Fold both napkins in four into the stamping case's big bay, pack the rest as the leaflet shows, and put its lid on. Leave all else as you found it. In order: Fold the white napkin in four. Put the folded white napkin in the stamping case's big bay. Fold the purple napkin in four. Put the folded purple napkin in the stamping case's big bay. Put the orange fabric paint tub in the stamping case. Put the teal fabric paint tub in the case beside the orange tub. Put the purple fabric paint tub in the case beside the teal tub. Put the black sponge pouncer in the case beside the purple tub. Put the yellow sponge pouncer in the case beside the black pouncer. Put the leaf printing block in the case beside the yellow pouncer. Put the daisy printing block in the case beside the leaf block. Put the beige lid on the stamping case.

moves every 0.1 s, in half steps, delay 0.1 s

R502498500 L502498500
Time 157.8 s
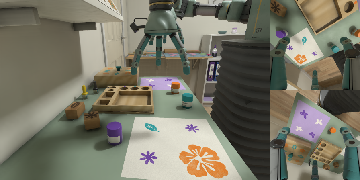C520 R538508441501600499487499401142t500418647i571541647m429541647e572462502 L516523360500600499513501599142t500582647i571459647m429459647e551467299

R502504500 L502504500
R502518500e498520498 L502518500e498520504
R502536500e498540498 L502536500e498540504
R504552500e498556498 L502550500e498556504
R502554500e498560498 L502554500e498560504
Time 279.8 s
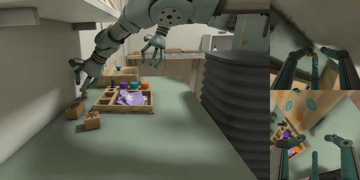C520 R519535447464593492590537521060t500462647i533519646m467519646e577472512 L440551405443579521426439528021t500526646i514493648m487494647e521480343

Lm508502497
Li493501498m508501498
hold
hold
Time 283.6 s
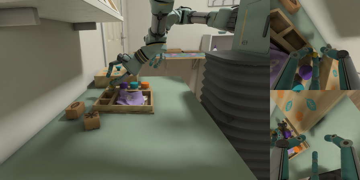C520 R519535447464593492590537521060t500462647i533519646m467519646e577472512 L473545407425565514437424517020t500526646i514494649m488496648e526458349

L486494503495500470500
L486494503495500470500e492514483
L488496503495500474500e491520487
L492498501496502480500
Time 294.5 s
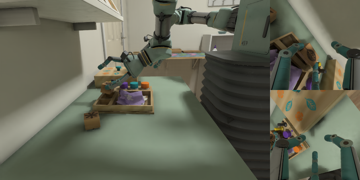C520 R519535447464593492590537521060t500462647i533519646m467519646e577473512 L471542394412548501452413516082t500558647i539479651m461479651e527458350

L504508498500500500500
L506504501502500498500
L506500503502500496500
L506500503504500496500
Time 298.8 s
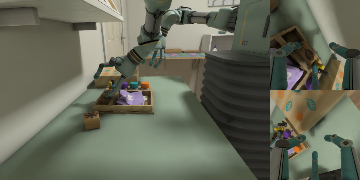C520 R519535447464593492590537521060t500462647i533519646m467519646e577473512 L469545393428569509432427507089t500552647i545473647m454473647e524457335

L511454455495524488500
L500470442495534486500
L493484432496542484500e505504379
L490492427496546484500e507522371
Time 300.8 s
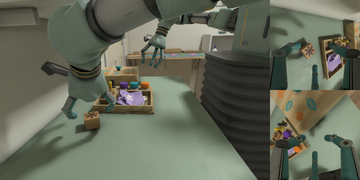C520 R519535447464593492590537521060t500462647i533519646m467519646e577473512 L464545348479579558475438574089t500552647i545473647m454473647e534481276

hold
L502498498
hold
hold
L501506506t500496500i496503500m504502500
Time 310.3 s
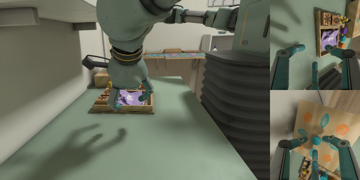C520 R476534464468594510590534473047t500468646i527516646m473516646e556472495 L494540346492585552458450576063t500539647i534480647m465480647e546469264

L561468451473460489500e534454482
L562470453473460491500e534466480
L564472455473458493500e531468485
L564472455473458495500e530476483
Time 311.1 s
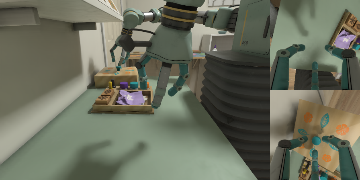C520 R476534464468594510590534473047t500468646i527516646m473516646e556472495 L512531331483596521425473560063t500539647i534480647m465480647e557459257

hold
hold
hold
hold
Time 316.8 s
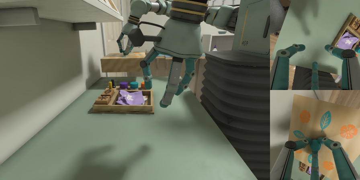C520 R486520463467594510590534474019t500480647i515508649m486508649e563464499 L514531329483597518422475557063t500539647i534480647m465480647e557459257

R504494500m507497497
hold
R507496491t500503499
R510498477t500504498
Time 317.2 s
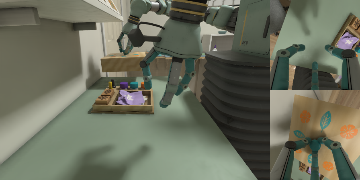C520 R486520463468594510590534473020t500480647i515508649m486508649e563464499 L514531329482597518422475557063t500539647i534480647m465480647e557459257

R519500450t500505497
R528500419500502502500
R531498394500504502500
R531498376500506504500
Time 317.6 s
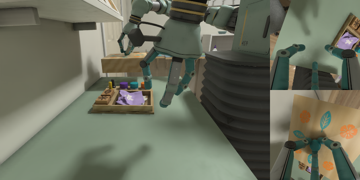C520 R489520455467594510590534473019t500480646i515508649m486508649e560463496 L514531329482597518422475557063t500539647i534480647m465480647e557459257

R527498369
R520498367500504500500
R514496366
R506496363502502498500
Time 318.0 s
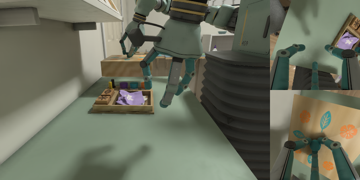C520 R492520434467594511589535471019t500480646i515508649m486508649e551460484 L514531329482597518422475557063t500539647i534480647m465480647e557459257

R500496361e439486382
R496498362e445488377
R496498364
R496500368
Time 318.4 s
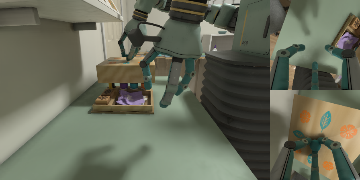C520 R492520412468594513589535470019t500480646i515508649m486508649e542458465 L514531329482597518422475557063t500539647i534480647m465480647e557459257

R498510388500502502500
R502530419502502504500
R505544453505500506500
R506548479507500507500
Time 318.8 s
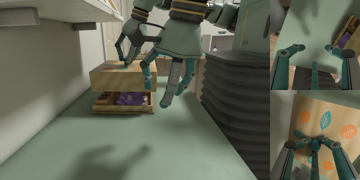C520 R491523394467593514588536470019t500480646i515508649m486508649e537460451 L514531329482597518422475557063t500539647i534480647m465480647e557459257

R505538493
R506522499
hold
hold
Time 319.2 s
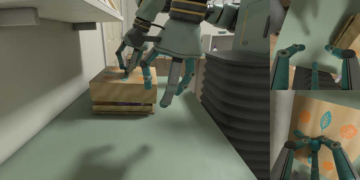C520 R491530393465592516587539471019t500480646i515508649m486508649e536462449 L514531329483597518422475557063t500539647i534480647m465480647e557459257

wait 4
R502498504
hold
hold
hold
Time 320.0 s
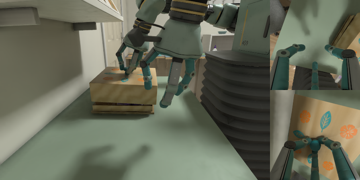C520 R491530393465592516588539471019t500480646i515508649m486508649e536463449 L514531329482597518422475557063t500539647i534480647m465480647e557459257

hold
R500500502502500502500
R498506502
R498510502
R498510502
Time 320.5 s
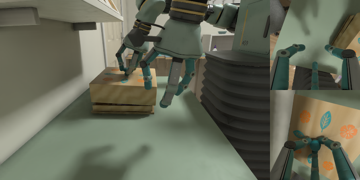C520 R491531393464592517587540472019t500480646i515508649m486508649e535463448 L514531329482597518422475557063t500539647i534480647m465480647e557459257

R498506504
R499502506
R499500508
R497498508
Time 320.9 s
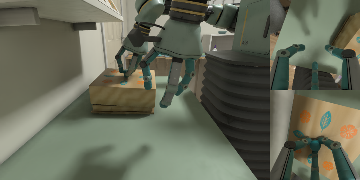C520 R490533394464592517587540472019t500480646i515508649m486508649e535464449 L514531329482597518422475557063t500539647i534480647m465480647e557459257

R497498508500500498500
R497498508
R499500508498500498500
R499502508496500498500
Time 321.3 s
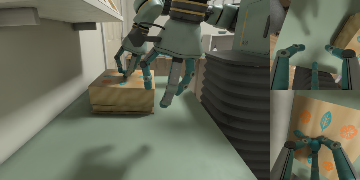C520 R489533395465592517588539471020t500480646i515508649m485508649e535465449 L514531329482597518422475557063t500539647i534480647m465480647e557459257

R499504508494500497500
R499506508493500495500
R499506508493500495500
R501508506
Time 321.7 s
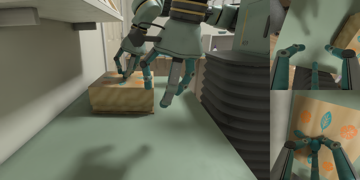C520 R489535396467593514589536470020t500480646i515508649m486508648e535467452 L514531329482597518422475557063t500539647i534480647m465480647e557459257

R502510504
R504516502
R502520500t500501501
R502518500
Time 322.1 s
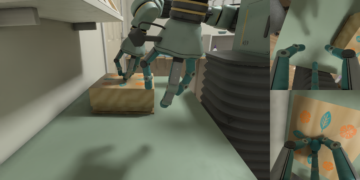C520 R489537396468594513589534470020t500480647i516508649m485508648e535469452 L514531329483597518422475557063t500539647i534480647m465480647e557459257

R504512502t500502501
R504508502t500504499
Rt500505498
R502500502t500506497m505498498
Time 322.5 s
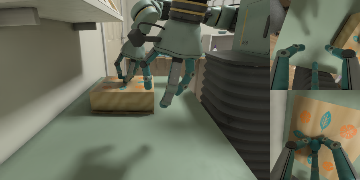C520 R489540396468594513589535470020t500480648i516508649m486508648e534470452 L514531329482597518422475557063t500539647i534480647m465480647e557459257

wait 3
Rt500500499i494497498m504498499
Rt500500499i498499499m501499499
Rt500499500i501500500m499500500
Rt500499500i502501500m498501500
Rt500497500i503502500m497502500
Rt500496500i504502500m496502500
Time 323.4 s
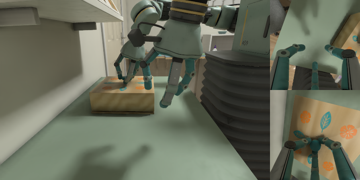C520 R489540396468594513589535470022t500479647i516509649m484509649e534470452 L514531329483597518422475557063t500539647i534480647m465480647e557459257

Rt500489500i512507498m488507498
Rt500483500i517510498m481511497
Rt500484500i516509498m481511497
R502500502t500491500i510506499m489506499
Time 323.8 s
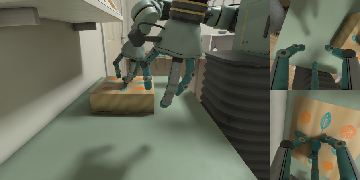C520 R489539396468594513589535470052t500465647i529516647m470517647e534470452 L514531329482597518422475557063t500539647i534480647m465480647e557459257

Ri504502499m497501500
Ri501501500m501499501
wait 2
Rm501500501
R502496502500500500500
R502490502
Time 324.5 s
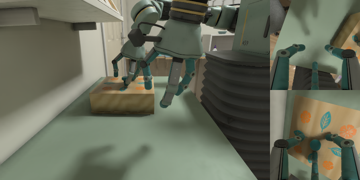C520 R489539395468594512589534470065t500459647i536520647m465520647e534470452 L514531329482597518422475557063t500539647i534480647m465480647e557459257

R506480501
R512466503
R533456509500496498500
R554450520500490498500
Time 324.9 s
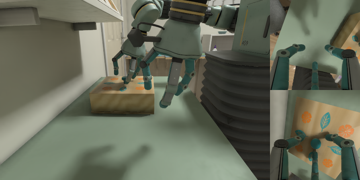C520 R490536396468594512589534470065t500459647i536520647m465520647e535467453 L514531329483597518422475557063t500539647i534480647m465480647e557459257

R571456545499480494500
R580466570499468492500
R584474590499460490500
R585478598499456490500
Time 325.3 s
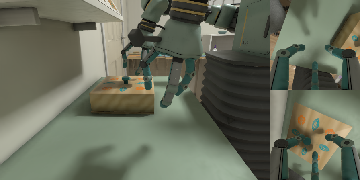C520 R502530404470595508594531483065t500459647i536521647m465520647e541463467 L514531329482597518422475557063t500539647i534480647m465480647e557459257

R585478600499454492500
R583478600499454492500
R583480600499454494500
R585480600499454494500
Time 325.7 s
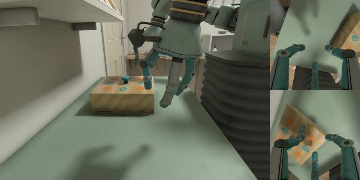C520 R515527420472596500596528508065t500459647i536521647m465520647e553461487 L514531329483597518422475557063t500539647i534480647m465480647e557459257

R585482600499454494500
R583480598497454494500
R580482596498456496500
R578484590498458498500
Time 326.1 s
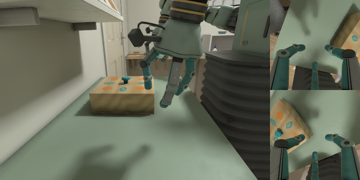C520 R528524436476597492592525531065t500459647i536521647m465520647e570463505 L514531329482597518422475557063t500539647i534480647m465480647e557459257

R564486574498466498500
R546490554498474498500
R525492532
hold
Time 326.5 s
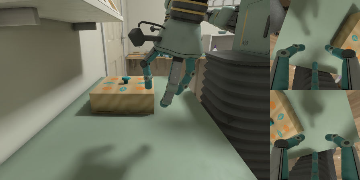C520 R537522445478597487585525545065t500459647i536521647m465520647e584466514 L514530329482597518422475557063t500539647i534480647m465480647e557459257

hold
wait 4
R502498498
hold
hold
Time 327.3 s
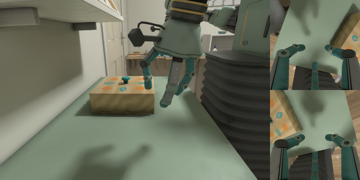C520 R537522446479597487585525546065t500459647i536521647m465520647e585466515 L514531329482597518422475557063t500539647i534480647m465480647e557459257

R502498498
hold
hold
hold
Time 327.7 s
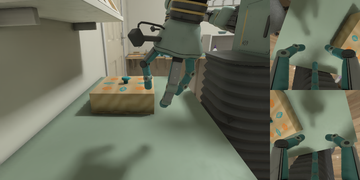C520 R537522446479597487585525546065t500459647i536521647m465520647e585466515 L514531329482597518422475557063t500539647i534480647m465480647e557459257

hold
hold
hold
hold
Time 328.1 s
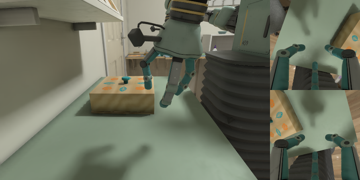C520 R537522446479597487585525546065t500459647i536521647m465520647e585466515 L514531329482597518422475557063t500539647i534480647m465480647e557459257

done
